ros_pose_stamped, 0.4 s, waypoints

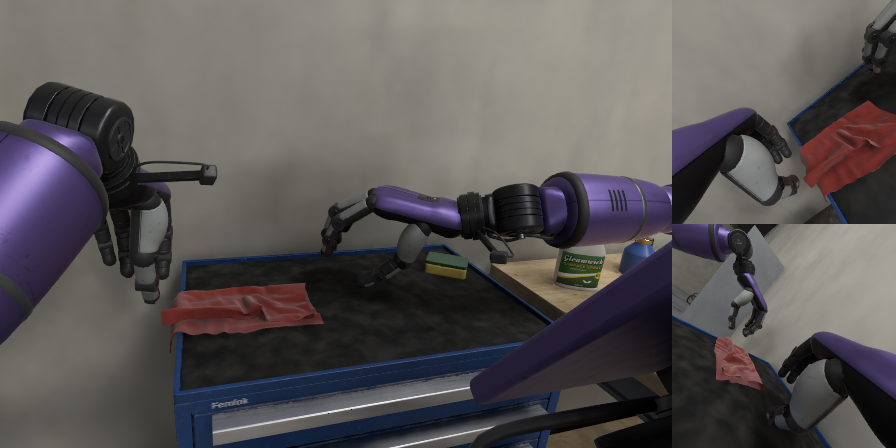R 794 259 71, 33 52 -79, 42 67 62, 70, tips 26 33 218, 37 130 219, 7 130 219, -22 131 213, -48 135 191. L 756 628 83, 12 -1 -99, -99 5 -12, 43, tips 27 -48 217, 37 -116 219, 7 -117 219, -22 -121 213, -48 -124 191. Camera 12 541 431, 90 -29 -32, -29 -96 5
right_pose: {position: {x: 0.7936, y: 0.2594, z: 0.0711}, orientation: {x: 0.261, y: 0.909, z: 0.312, w: 0.094}}
right_gripper: {position: 0.0705}
right_thumb: {thumb_x: 0.0261, thumb_y: 0.0334, thumb_z: 0.2179}
right_index: {index_x: 0.0369, index_y: 0.1299, index_z: 0.2193}
right_middle: {middle_x: 0.0071, middle_y: 0.1302, middle_z: 0.2190}
right_ring: {ring_x: -0.0216, ring_y: 0.1315, ring_z: 0.2127}
right_little: {little_x: -0.0483, little_y: 0.1346, little_z: 0.1914}
left_pose: {position: {x: 0.7564, y: 0.6279, z: 0.0832}, orientation: {x: -0.686, y: 0.725, z: -0.047, w: 0.041}}
left_gripper: {position: 0.0428}
left_thumb: {thumb_x: 0.0268, thumb_y: -0.0477, thumb_z: 0.2167}
left_index: {index_x: 0.0368, index_y: -0.1160, index_z: 0.2189}
left_middle: {middle_x: 0.0070, middle_y: -0.1175, middle_z: 0.2186}
left_ring: {ring_x: -0.0216, ring_y: -0.1207, ring_z: 0.2131}
left_little: {little_x: -0.0481, little_y: -0.1241, little_z: 0.1914}

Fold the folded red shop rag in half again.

right_pose: {position: {x: 0.7937, y: 0.2592, z: 0.0709}, orientation: {x: 0.261, y: 0.909, z: 0.312, w: 0.093}}
right_gripper: {position: 0.0703}
right_thumb: {thumb_x: 0.0262, thumb_y: 0.0339, thumb_z: 0.2179}
right_index: {index_x: 0.0368, index_y: 0.1296, index_z: 0.2193}
right_middle: {middle_x: 0.0071, middle_y: 0.1294, middle_z: 0.2190}
right_ring: {ring_x: -0.0216, ring_y: 0.1307, ring_z: 0.2127}
right_little: {little_x: -0.0483, little_y: 0.1340, little_z: 0.1914}
left_pose: {position: {x: 0.7501, y: 0.5912, z: 0.0682}, orientation: {x: -0.749, y: 0.660, z: -0.035, w: 0.042}}
left_gripper: {position: 0.0491}
left_thumb: {thumb_x: 0.0262, thumb_y: -0.0439, thumb_z: 0.2181}
left_index: {index_x: 0.0368, index_y: -0.1191, index_z: 0.2197}
left_middle: {middle_x: 0.0071, middle_y: -0.1199, middle_z: 0.2194}
left_little: {little_x: -0.0480, little_y: -0.1248, little_z: 0.1914}
